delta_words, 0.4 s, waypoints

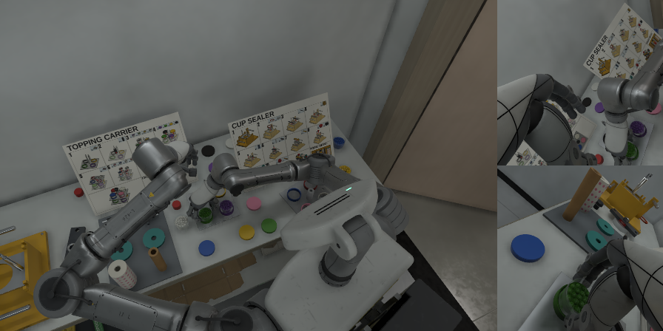R -171 1158 620, 0 100 0, -87 0 -49, 47, tips 13 18 134, 26 80 135, 7 83 135, -11 47 60. L -185 831 581, 0 100 0, -18 0 -98, 62, tips 12 -12 134, 26 -89 135, 7 -90 135, -11 -43 71. Base. Camera 1203, -1 81 59, 100 1 0

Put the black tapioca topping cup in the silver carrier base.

R right 2 up 21 near 1 open 16t499493500i500509500m500508500r500497509 L right 0 tipaway 0 open 1t500501500i500500500m500500500r500500499 B500500500
